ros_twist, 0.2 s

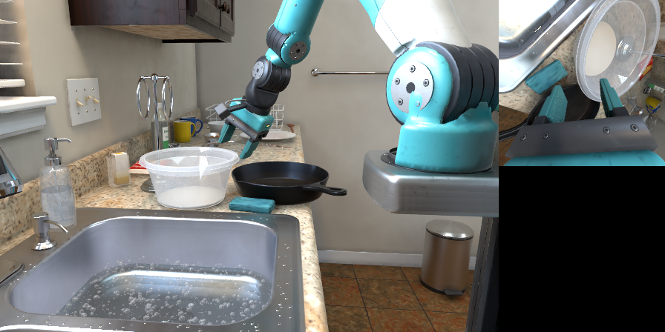R 551 -463 322, 44 -21 -87, 79 -37 49, 56. Camera 426 447 501, 10 -96 -24, -99 -10 0

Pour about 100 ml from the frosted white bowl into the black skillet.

twist: {linear: {x: 0.024, y: -0.024, z: -0.052}, angular: {x: 0.01, y: 0.00, z: -0.01}}
gripper: {position: 0.056}
